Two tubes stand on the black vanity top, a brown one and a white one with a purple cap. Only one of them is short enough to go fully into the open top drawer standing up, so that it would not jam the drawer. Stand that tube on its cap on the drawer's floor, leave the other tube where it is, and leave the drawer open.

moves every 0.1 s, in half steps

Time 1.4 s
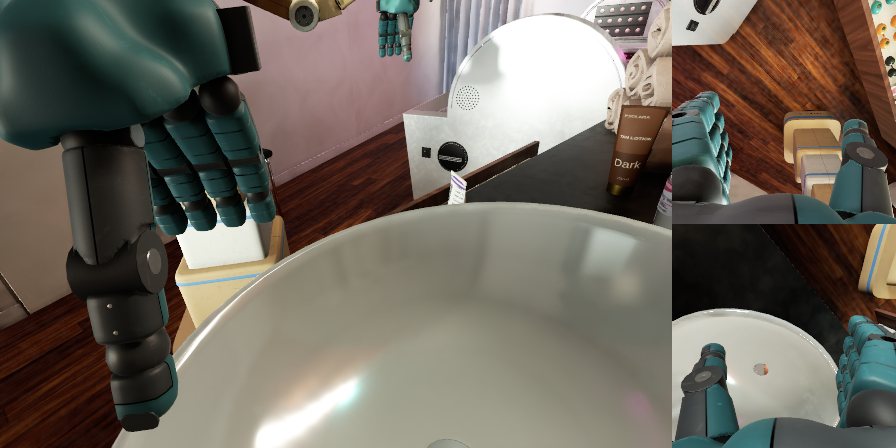C530 R470537300500600500492500600156t500404681i543593684m514593684r486593684l457593684e417462364 L552537585500600500508500400156t500597680i543407683m514407683r486407683l457407683e474499590

R496496507 L496496501
R507492521500506497500t500506500i500494500m500494500r500494500l500494500
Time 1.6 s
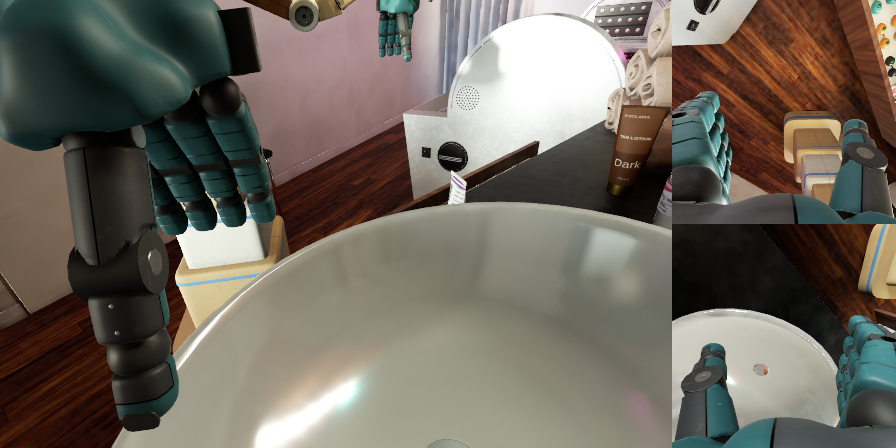C530 R471538300500600501492499600156t500404681i543593684m514593684r486593684l457593684e417463364 L552537585500600500508500400156t500597680i543407683m514407683r486407683l457407683e474500590

R530490547499516493500t500511500i500489500m500489500r500489500l500489500
R545488568497524492500t500511500i500489500m500489500r500489500l500489500 L497498503
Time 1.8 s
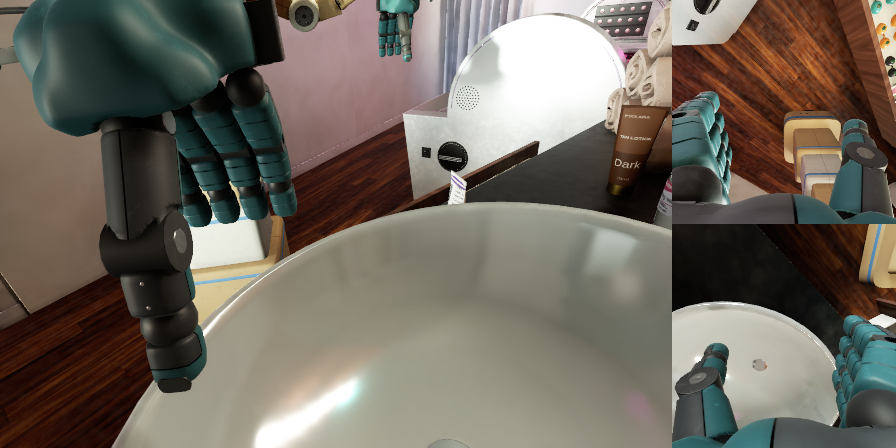C530 R476537306502600500500500600148t500411682i543585684m514585684r486585684l457585684e414460363 L552537585500600500508500400156t500597680i543407683m514407683r486407683l457407683e474500590

R555486583499528490500t500510499i500489500m500489500r500489500l500489500
R560486588500530489500t500509499i500489500m500489500r500489500l500489500
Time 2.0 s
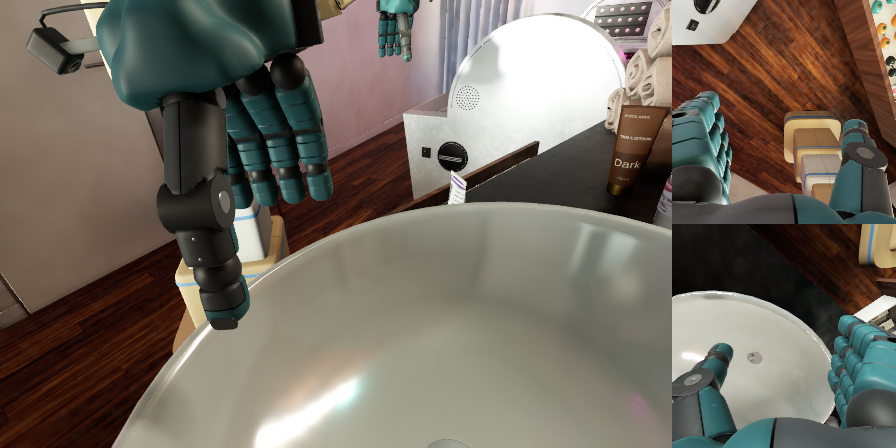C530 R482537315505600498511501599136t500417681i543578684m514578684r486578684l457578684e412454363 L552537585500600500508500400156t500597680i543407683m514407683r486407683l457407683e474499590

R561486589501530487500t500510499i500490499m500490499r500490499l500490499
R560486590501530487500t500510499i500490499m500490499r500490499l500490499
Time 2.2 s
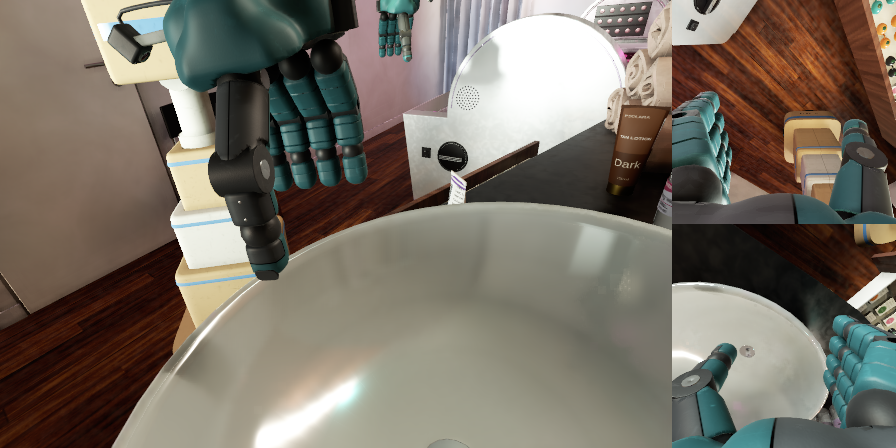C530 R490536324509600497522501597124t500422681i543572684m514572684r486572684l457572684e412449363 L552537585500600500508500400156t500597680i543407683m514407683r486407683l457407683e474499590

R560486590499530487500t500510500i500489500m500489500r500489500l500489500
R562486588499530487500t500511500i500488500m500488500r500488500l500488500
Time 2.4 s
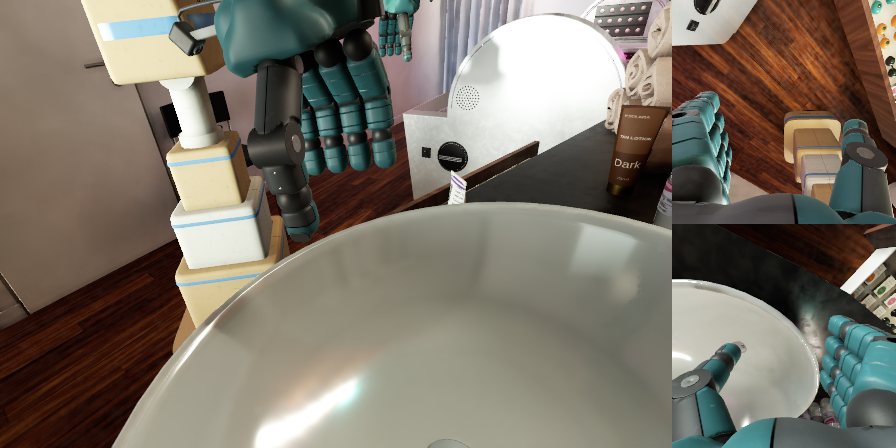C530 R495536331512599495531501595115t500426681i543567683m514567683r486567683l457567683e413446364 L552537585500600500508500400156t500597680i543407683m514407683r486407683l457407683e474499590

R564488586499530487500t500511500i500488500m500488500r500488500l500488500
R565490585497530489500t500511500i500488500m500488500r500488500l500488500
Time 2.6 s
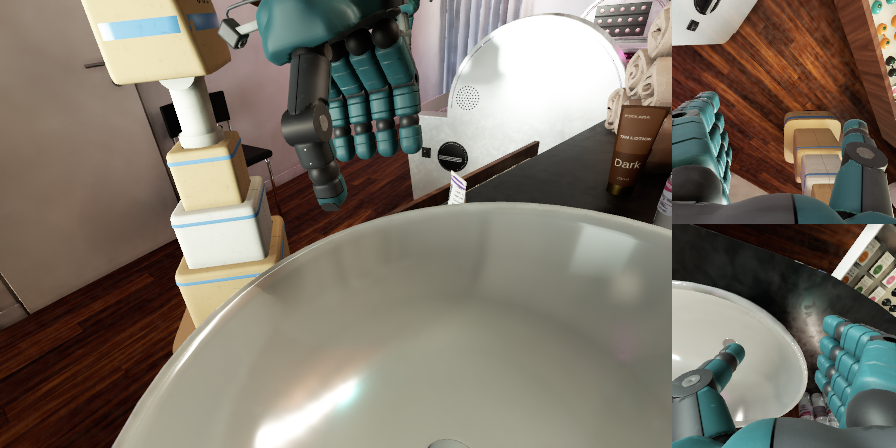C530 R505535342515598492544501590099t500433681i543558684m514558684r486558684l457558684e413449364 L552537585500600500508500400156t500597680i543407683m514407683r486407683l457407683e474500590

R567492583494530489500t500511500i500488500m500488500r500488500l500488500
R567490583494530489500t500511500i500489500m500489500r500489500l500489500
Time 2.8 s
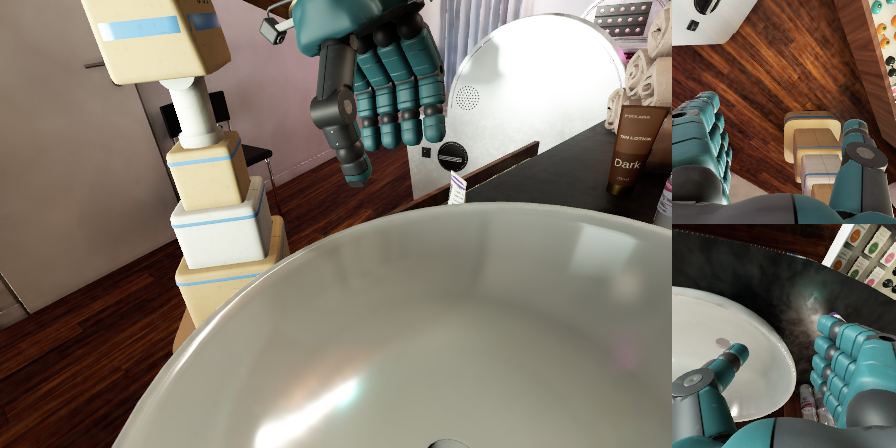C530 R510535348517598488552501586089t500437681i543553684m514553684r486553684l457553684e416459363 L552537585500600500508500400156t500597680i543407683m514407683r486407683l457407683e474500590

R565490585494530489500t500511500i500495500m500495500r500495500l500495500
R565488588494530489500t500505500i500499500m500499500r500499500l500499500
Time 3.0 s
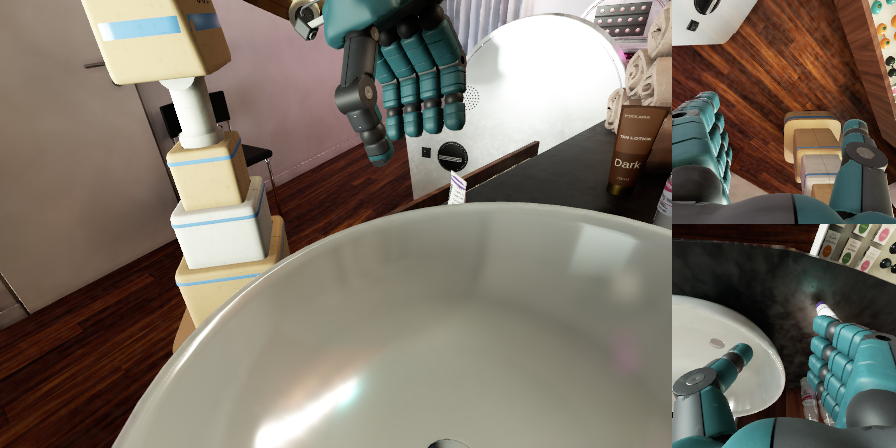C530 R520534359520597483564501577077t500444681i543547684m514547684r486547684l457547684e421470365 L552537585500600500508500400156t500597680i543407683m514407683r486407683l457407683e474500590

R564488589493530490500t500507500i500496500m500496500r500496500l500496500
R562494585492532492500t500502500i500498500m500498500r500498500l500498500
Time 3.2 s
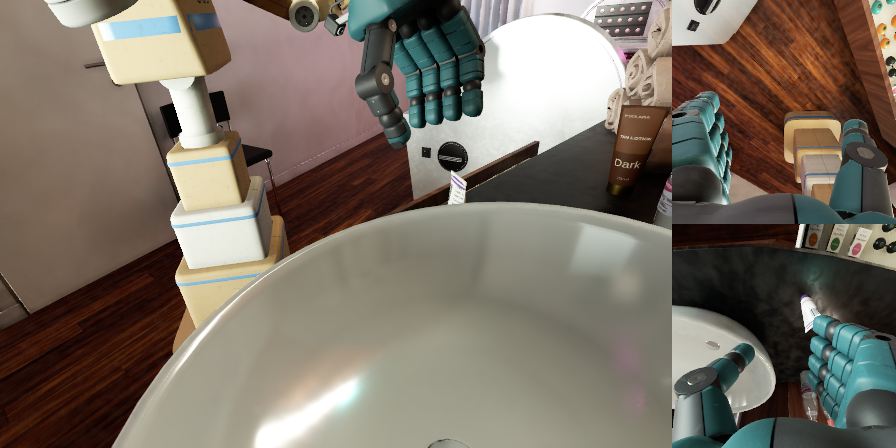C530 R525533366521596479570500571075t500446681i543547684m514547684r486547684l457547684e430482370 L552537585500600500508500400156t500597680i543407683m514407683r486407683l457407683e474500590

R560506582492532492500t500505500
R545528565490532493500t500506500i500497500m500497500r500497500l500497500
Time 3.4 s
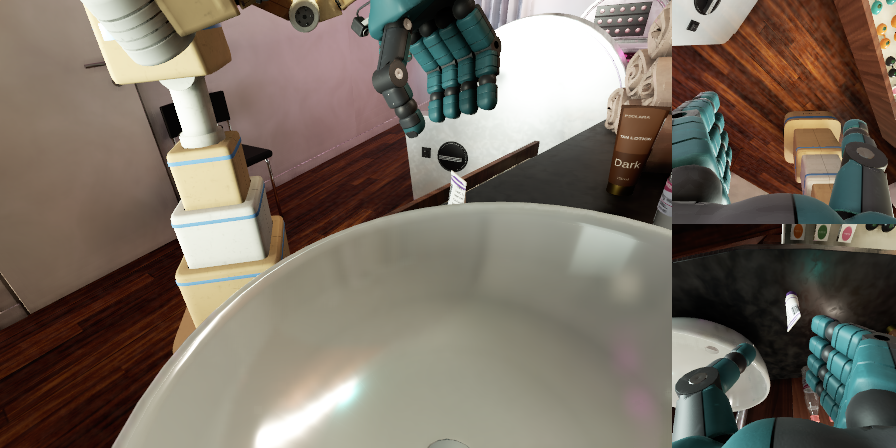C530 R534534376521594473580500560071t500448681i543545684m514545684r486545684l457545684e440494378 L552537585500600500508500400156t500597680i543407683m514407683r486407683l457407683e474500590

R523554540490530493500t500516498i500493499m500493499r500493499l500493499
R506568520492526494500t500502500i500500499m500500499r500500499l500500499
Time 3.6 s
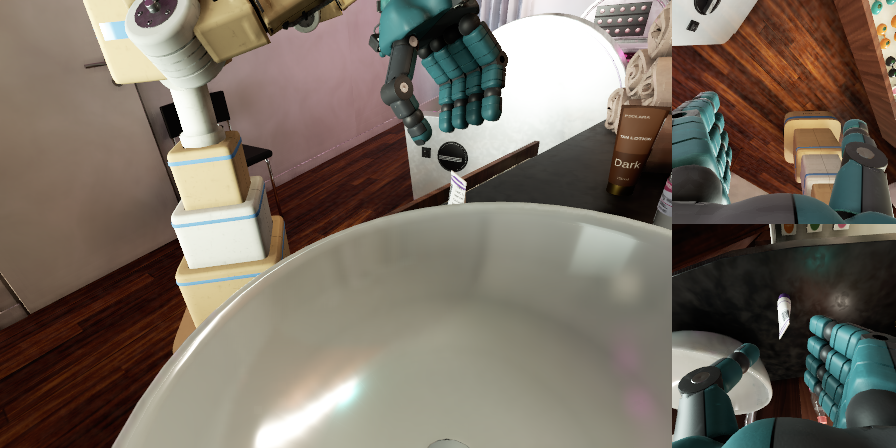C530 R537541380519593467586500550061t500455680i543542683m514542683r486542683l457542683e445503386 L552537585500600500508500400156t500597680i543407683m514407683r486407683l457407683e474500590

R496566507493520496500t500499500i500503500m500503500r500503500l500503500
R496546501494512497500
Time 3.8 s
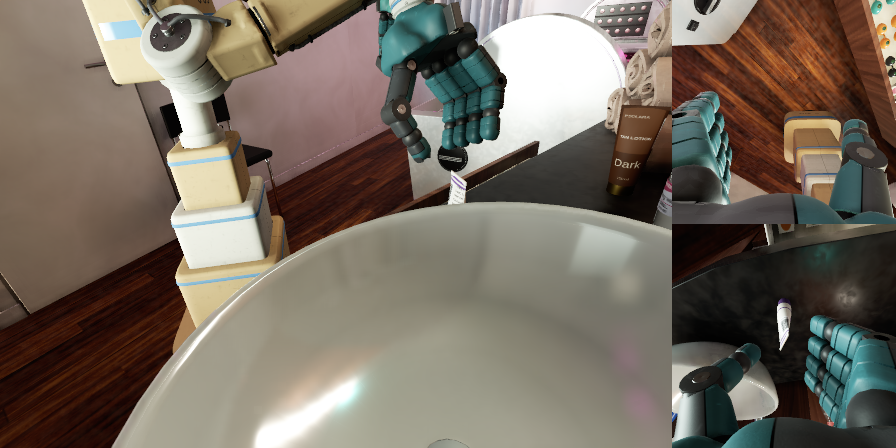C530 R537546380518592465589500545064t500454680i543544683m514544683r486544683l457544683e446509391 L552537585500600500508500400156t500597680i543407683m514407683r486407683l457407683e474500590

R496520501
hold
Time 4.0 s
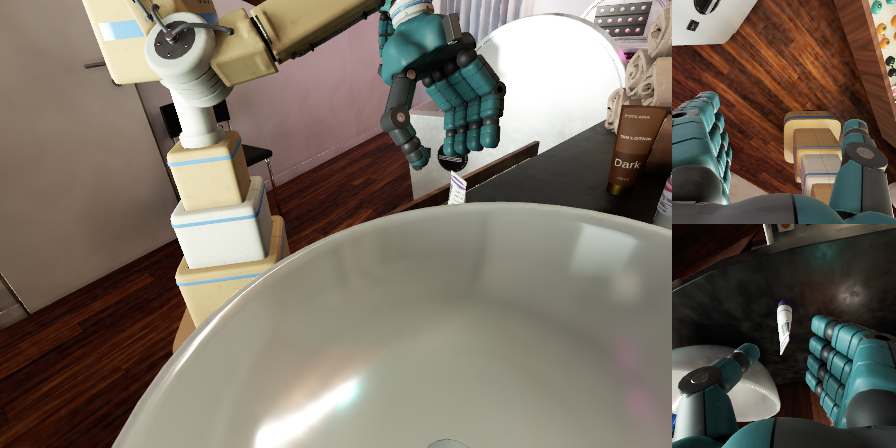C530 R537549380518591463590500543067t500452680i543545683m514545683r486545683l457545683e445511393 L552537585500600500508500400156t500597680i543407683m514407683r486407683l457407683e474500590

R494498500500500500500
R496498499t500501500i500499500m500499500r500499500l500499500
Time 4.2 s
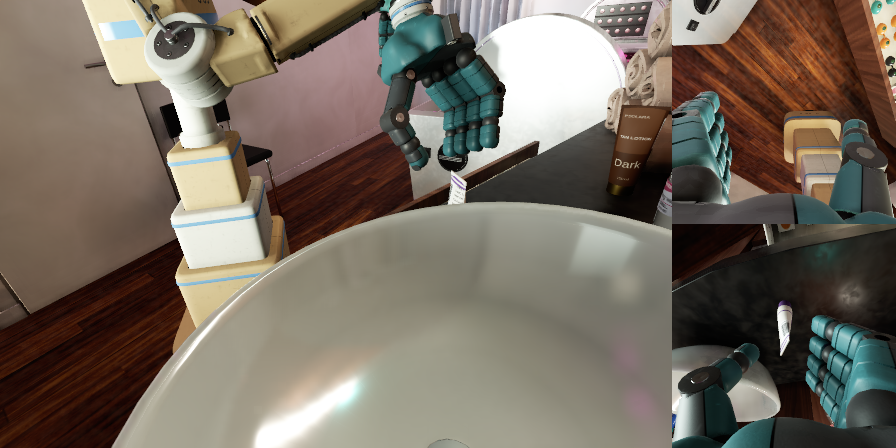C530 R536549380518591463590500543068t500452680i543546683m514546683r486546683l457546683e445511393 L552537585500600500508500400156t500597680i543407683m514407683r486407683l457407683e474500590

R503514492t500506500i500494500m500494500r500494500l500494500
R514540483t500512500i500488500m500488500r500488500l500488500
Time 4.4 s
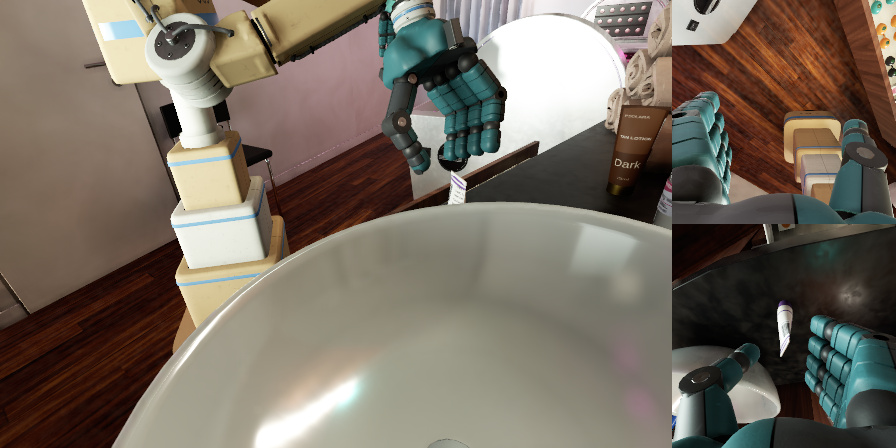C530 R537550379518591463590500543066t500453681i543544683m514544683r486544683l457544683e445512393 L552537585500600500508500400156t500597680i543407683m514407683r486407683l457407683e474500590

R517556477t500503500i500498500m500498500r500498500l500498500
R513556476t500509498i500497499m500497499r500497499l500497499
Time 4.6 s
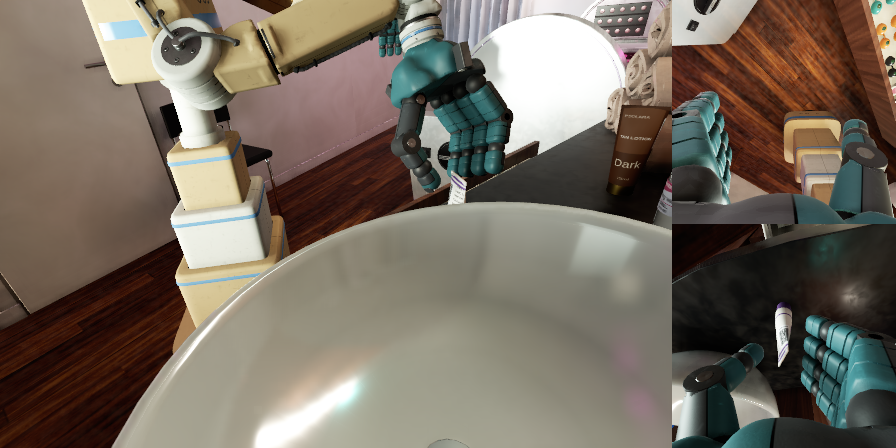C530 R539559376517591463590501543055t500458681i543539684m514539684r486539684l457539684e446513395 L552537585500600500508500400156t500597680i543407683m514407683r486407683l457407683e474500590

R507548479t500503500i500497500m500497500r500497500l500497500
R504538482t500505500i500495500m500495500r500495500l500495500
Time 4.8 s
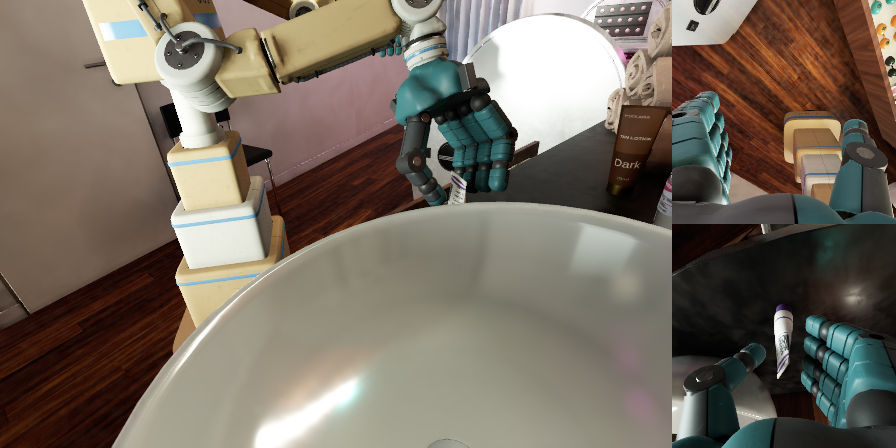C530 R540564373517591463590501543050t500461680i543537683m514537683r486537683l457537683e446514396 L552537585500600500508500400156t500597680i543407683m514407683r486407683l457407683e474500590

R501522490i500496500m500496500r500496500l500496500
R499506499501500499500t500507499
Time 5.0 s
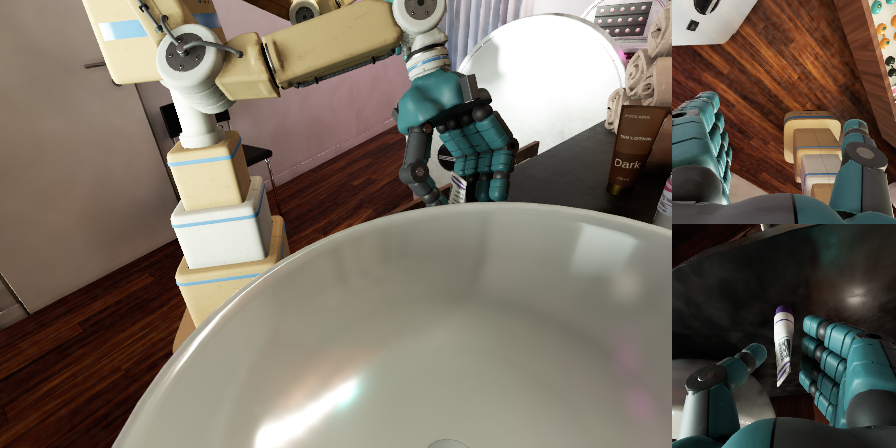C530 R541566373517591463590500543046t500463680i543535683m514535683r486535683l457535683e446515397 L552537585500600500508500400156t500597680i543407683m514407683r486407683l457407683e474500590

R499496501t500517496i500493499m500493499r500493499l500493499
Rt500503499i500499500m500499500r500499500l500499500
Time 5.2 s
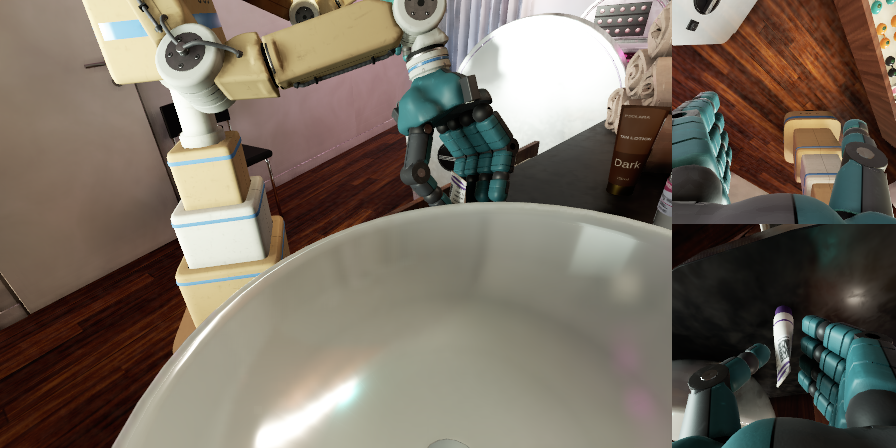C530 R541566373517592464590500543036t500470679i543532683m514532683r486532683l457532683e446515397 L552537585500600500508500400156t500597680i543407683m514407683r486407683l457407683e474500590

Rt500497501i500500501m500500501r500500501l500500501
hold
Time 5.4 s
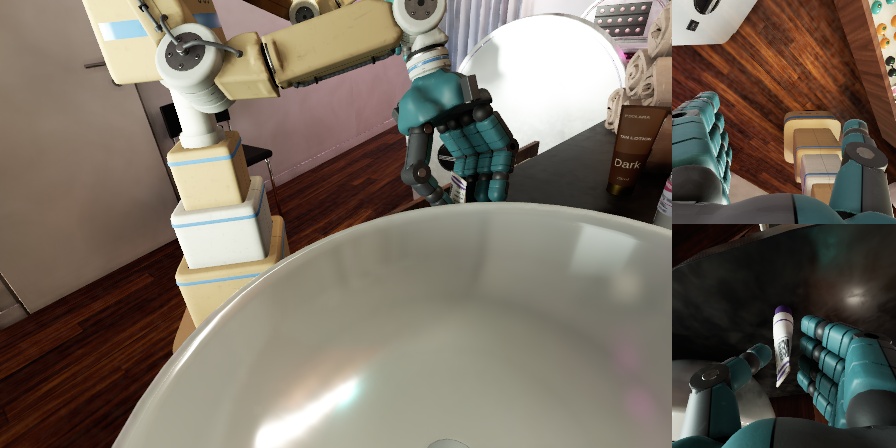C530 R541566373517592464590500543039t500468679i543533684m514533684r486533684l457533684e446515397 L552537585500600500508500400156t500597680i543407683m514407683r486407683l457407683e474500590

Ri500501500m500501500r500501500l500501500
R494492503
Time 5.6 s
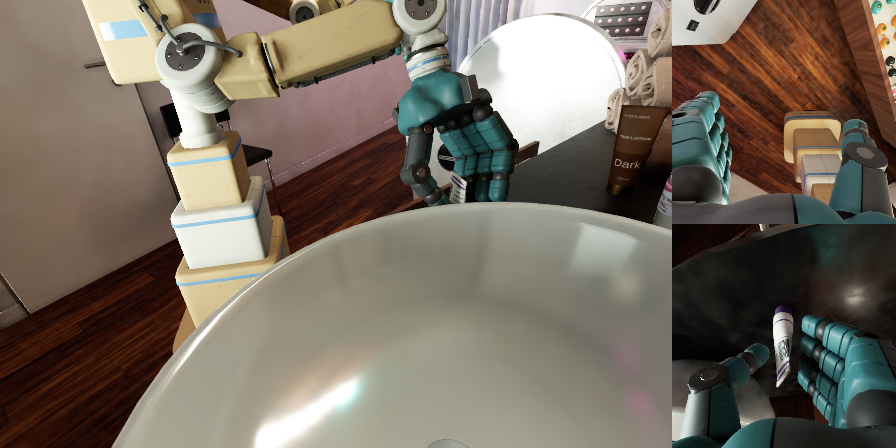C530 R541566373517592464590500543042t500466680i543533684m514533684r486533684l457533684e446515397 L552537585500600500508500400156t500597680i543407683m514407683r486407683l457407683e474500590

R494490503
hold
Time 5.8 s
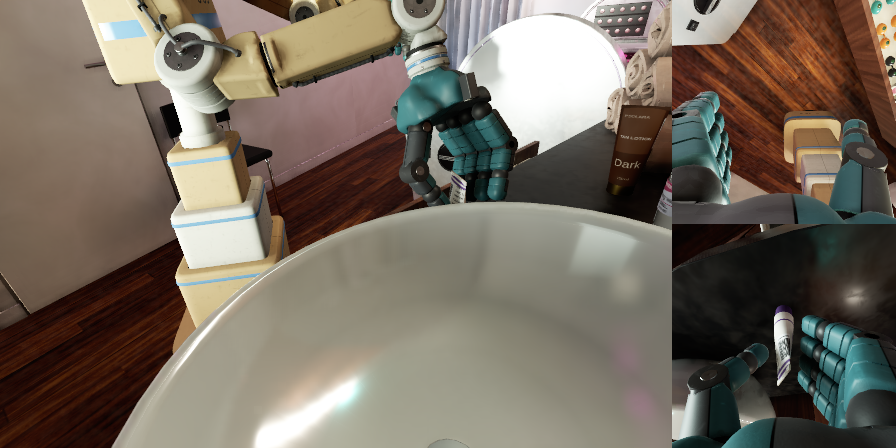C530 R541566373517592464590500543042t500465680i543533683m514533683r486533683l457533683e446515397 L552537585500600500508500400156t500597680i543407683m514407683r486407683l457407683e474500590

hold
Rt500501500i500499500m500499500r500499500l500499500
Rt500505500i500495500m500495500r500495500l500495500
hold
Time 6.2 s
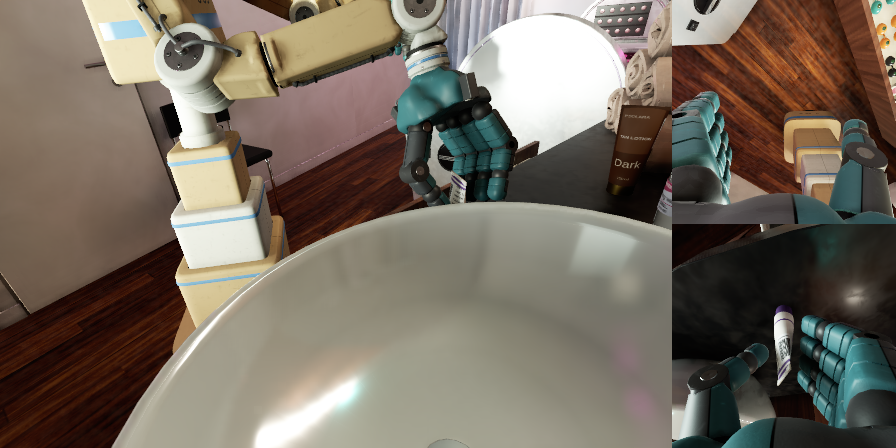C530 R541566373517592464590500543040t500466680i543532683m514532683r486532683l457532683e446515397 L552537585500600500508500400156t500597680i543407683m514407683r486407683l457407683e474500590

Rt500505500i500496500m500496500r500496500l500496500
Rt500505500i500496500m500496500r500496500l500496500
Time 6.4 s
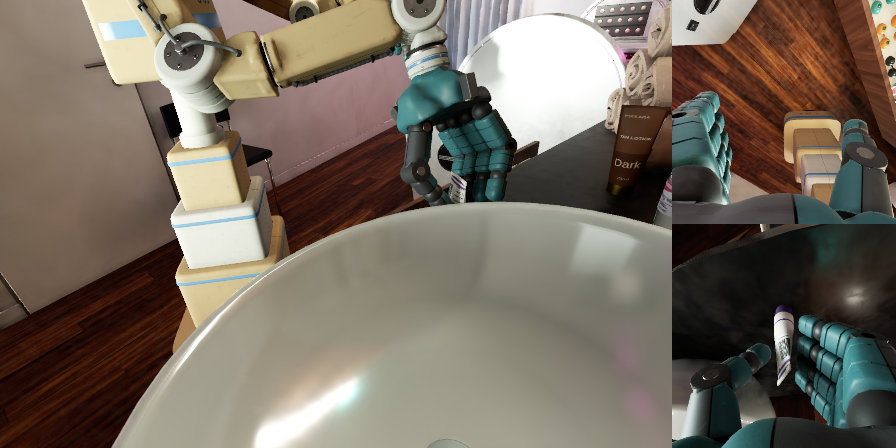C530 R541566373517592464590500543034t500469680i543529683m514529683r486529683l457529683e446515397 L552537585500600500508500400156t500597680i543407683m514407683r486407683l457407683e474500590

Rt500505500i500496500m500496500r500496500l500496500
Rt500505500i500496500m500496500r500496500l500496500
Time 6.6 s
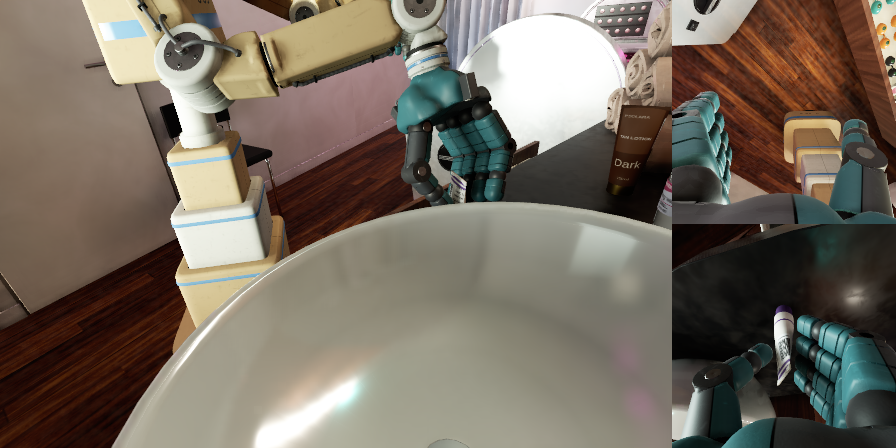C530 R541566373517592464590500543029t500471680i543526683m514526683r486526683l457526683e446515397 L552537585500600500508500400156t500597680i543407683m514407683r486407683l457407683e474500590

Rt500505500i500496500m500496500r500496500l500496500
Rt500505500i500496500m500496500r500496500l500496500
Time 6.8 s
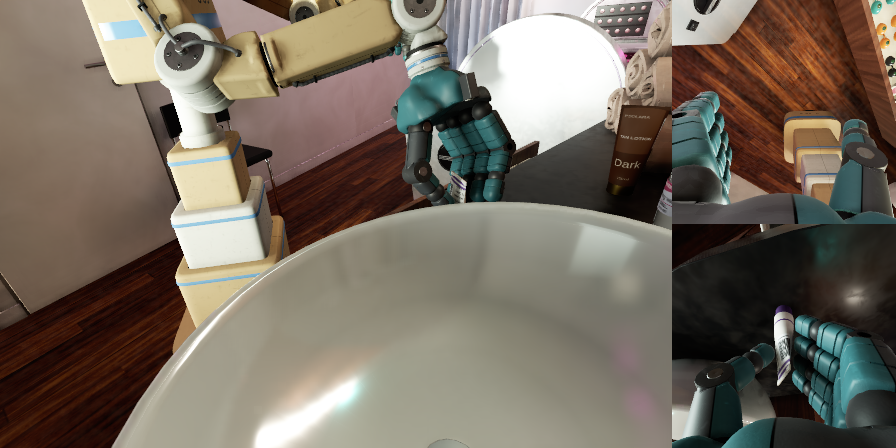C530 R541566373517592464590500543024t500474680i543524683m514524683r486524683l457524683e446515397 L552537585500600500508500400156t500597680i543407683m514407683r486407683l457407683e474500590

Rt500505500i500496500m500496500r500496500l500496500
Rt500505500i500496500m500496500r500496500l500496500
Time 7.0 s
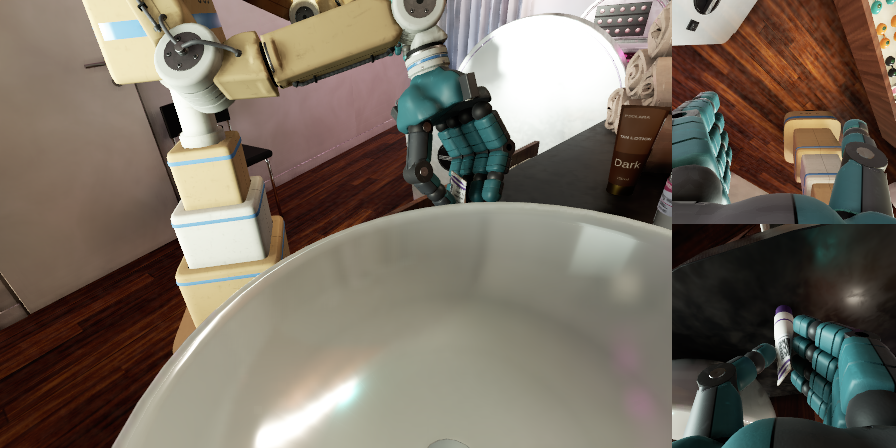C530 R541566373517592464590500543020t500476680i543522683m514522683r486522683l457522683e446515397 L552537585500600500508500400156t500597680i543407683m514407683r486407683l457407683e474500590

Rt500505500i500496500m500496500r500496500l500496500
Rt500499500i500496500m500501500r500496500l500496500
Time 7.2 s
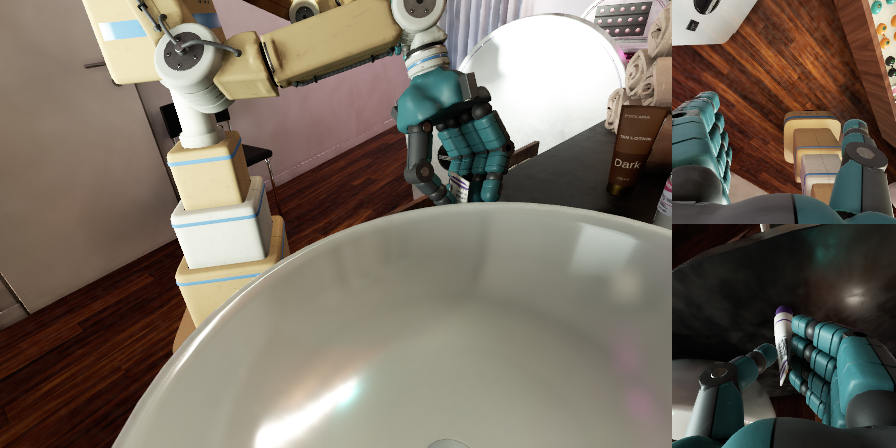C530 R541566373517592464590500543016t500478680i543520683m514520683r486520683l457520683e446515397 L552537585500600500508500400156t500597680i543407683m514407683r486407683l457407683e474500590

Ri500496500r500496500l500496500
Ri500495500r500495500l500495500
